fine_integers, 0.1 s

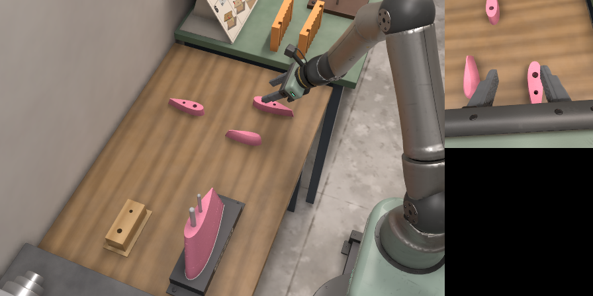R 494 -329 874, 71 1 -71, 2 -100 0, 57. Base. Camera 221 639 1985, 24 -53 -81, -92 -38 -2
49365,-32878,87378,-28948,-262,-12012,5722,0,0,0

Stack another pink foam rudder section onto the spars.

49295,-34286,85807,-29065,162,-12068,5872,2,0,0
